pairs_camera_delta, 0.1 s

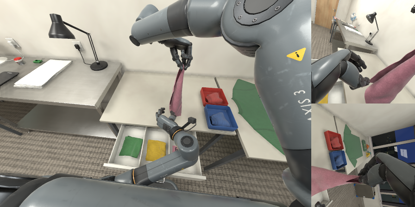R 124 -163 469, 28 92 28, 94 -32 13, 0, tips 16 41 124, 24 52 125, 6 48 124, -14 43 57. L 62 44 563, 23 -40 89, 97 19 -16, 27, tips 17 -25 124, 25 -69 125, 6 -68 125, -13 -40 67. Base. Head 6 50. Camera 1484, 0 -64 -77

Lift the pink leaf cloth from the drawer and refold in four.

R: position x=+0 y=+0 z=+0 thumb thumb_x=+3 thumb_y=+21 thumb_z=-8 index index_x=-1 index_y=-12 index_z=-5 middle middle_x=+0 middle_y=-8 middle_z=-5 ring ring_x=+0 ring_y=+0 ring_z=+0 | L: position x=+3 y=-3 z=+5 grip=-1 thumb thumb_x=+0 thumb_y=-1 thumb_z=+0 index index_x=+0 index_y=+0 index_z=+0 middle middle_x=+0 middle_y=+0 middle_z=+0 ring ring_x=+0 ring_y=+0 ring_z=+0 | base forward=+0 left=+0 turn_left=+0.0
